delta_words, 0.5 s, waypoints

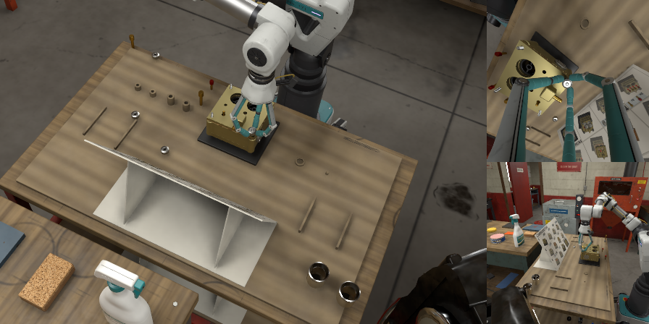R 100 1124 860, 0 100 0, -28 0 -96, 19, tips 0 -16 199, 13 2 198, -12 13 199. Base. Camera 1250, 5 83 56, 100 -7 0

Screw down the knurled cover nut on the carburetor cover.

R left 3 down 1 away 1 ccw 30 open 12t500495501i505509501m494497500 B500500500
